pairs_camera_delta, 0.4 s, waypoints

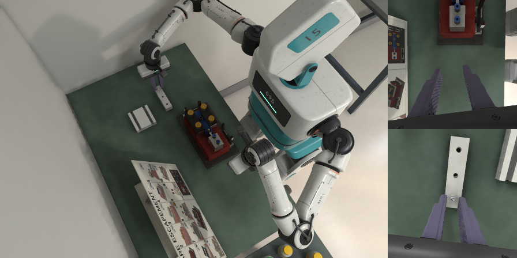R -166 -198 1472, 1 42 91, -89 42 -18, 21. L 149 118 1140, -16 21 96, 80 -55 25, 40. Base. Camera 2118, -1 -42 -91

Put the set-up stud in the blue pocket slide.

R: position x=+1 y=+7 z=+11 grip=-2 | L: position x=+0 y=+0 z=+0 | base forward=+0 left=+0 turn_left=+0.0
